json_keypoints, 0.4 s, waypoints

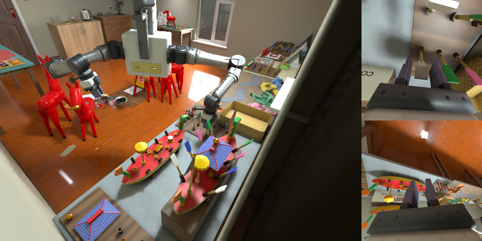R 473 -157 1080, -13 24 -96, -99 -14 10, 20. L 355 459 850, 0 0 -100, -87 49 0, 41. Base. Camera 1232 347 1552, -78 -6 -62, -11 99 4
{"right": {"points": [488.7, -186.5, 1195.1, 492.7, -154.7, 1077.8, 453.6, -160.3, 1081.7]}, "left": {"points": [354.7, 458.4, 969.9, 328.0, 473.7, 850.0, 381.1, 443.4, 849.9]}, "base": [0.0, 0.0, 0.000]}

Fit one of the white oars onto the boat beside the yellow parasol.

{"right": {"points": [488.5, -186.4, 1194.9, 492.5, -154.6, 1077.6, 453.4, -160.1, 1081.5]}, "left": {"points": [354.8, 458.4, 969.9, 345.4, 463.8, 850.0, 363.8, 453.3, 849.9]}, "base": [-0.1, -0.3, 0.000]}
